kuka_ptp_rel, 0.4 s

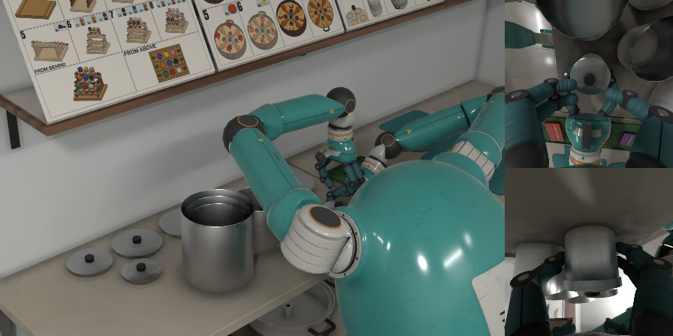R joints 63 99 -55 129 -45 36 16, 373 -170 34, 0 77 -64, -100 0 0, 67, tips 0 -40 145, 12 44 146, -12 44 147. L joints 133 16 -78 84 -73 88 96, 372 -164 118, -7 0 -100, 100 -1 -7, 35, tips 0 30 130, 12 -23 131, -12 -22 131. Torso joints 361. Base. Camera -751 1185 1110, 64 -60 -47, -68 -73 1

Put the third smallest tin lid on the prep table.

R: GRIP(51.7)
L: GRIP(27.3)
L: SET_thumb({thumb_x 0.0, thumb_y -5.2, thumb_z -0.4})
L: SET_index({index_x 0.0, index_y 1.1, index_z -0.1})
L: SET_middle({middle_x 0.0, middle_y 1.4, middle_z -0.5})
